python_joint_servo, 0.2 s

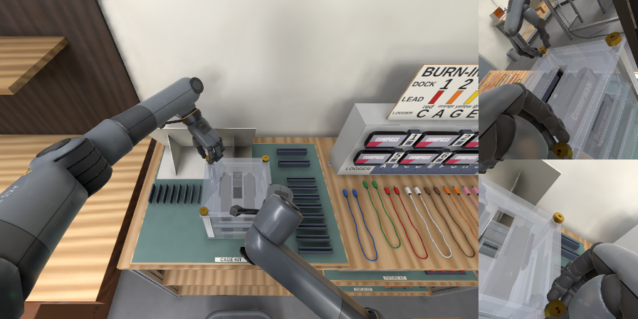R joints -6 22 -50 125 -26 -90 68, 406 -93 228, 2 1 -100, 95 -33 1, 17, tips 17 30 123, 25 62 125, 6 65 125, -13 57 121. L joints 61 27 -54 51 101 -89 -98, 600 101 230, 0 -1 -100, 59 81 -1, 17, tips 18 -29 123, 25 -61 125, 6 -63 125, -13 -56 121. Torso joints 927. Base. Head -1 52. Camera 125 1 815, 62 -1 -78, -1 -100 0
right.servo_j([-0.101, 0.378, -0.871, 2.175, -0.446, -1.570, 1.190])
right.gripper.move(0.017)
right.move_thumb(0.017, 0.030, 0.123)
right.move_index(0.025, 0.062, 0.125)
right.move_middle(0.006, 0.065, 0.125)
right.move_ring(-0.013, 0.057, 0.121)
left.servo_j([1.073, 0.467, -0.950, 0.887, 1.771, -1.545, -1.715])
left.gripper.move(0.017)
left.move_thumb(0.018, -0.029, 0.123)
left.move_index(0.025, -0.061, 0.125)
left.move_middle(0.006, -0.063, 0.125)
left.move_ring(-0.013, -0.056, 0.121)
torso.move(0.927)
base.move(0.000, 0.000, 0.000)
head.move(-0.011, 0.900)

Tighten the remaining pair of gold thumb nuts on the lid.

right.servo_j([-0.099, 0.381, -0.867, 2.177, -0.438, -1.575, 1.180])
right.gripper.move(0.020)
right.move_thumb(0.016, 0.028, 0.123)
right.move_middle(0.006, 0.067, 0.125)
right.move_ring(-0.013, 0.059, 0.121)
left.servo_j([1.082, 0.454, -0.955, 0.868, 1.764, -1.545, -1.714])
left.gripper.move(0.019)
left.move_thumb(0.018, -0.027, 0.123)
left.move_index(0.025, -0.062, 0.125)
left.move_middle(0.006, -0.065, 0.125)
left.move_ring(-0.013, -0.059, 0.121)
